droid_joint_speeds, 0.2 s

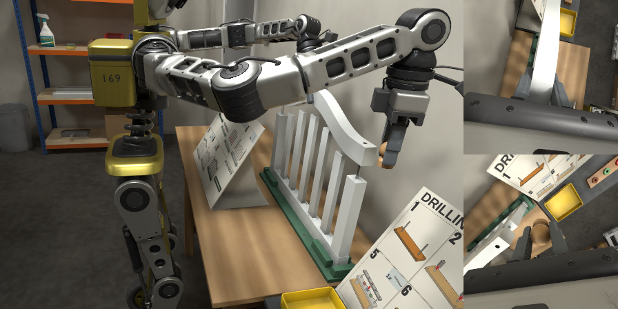R joints 92 67 -65 60 -104 113 -164, 444 -552 357, 0 0 -100, -44 -90 0, 29. L joints 98 -9 -82 59 -73 65 -23, 462 -224 368, 1 -60 -80, -100 -1 0, 28. Torso joints 482. Base. Camera 43 -1019 588, 22 88 -41, 98 -21 5

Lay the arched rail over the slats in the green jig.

[0.00, 0.00, 0.00, 0.00, 0.00, 0.00, 0.00, 1.00, 0.00, -0.03, -0.01, -0.04, 0.01, 0.02, 0.05, 1.00, 0.000, 0.000, 0.000, 0.00]
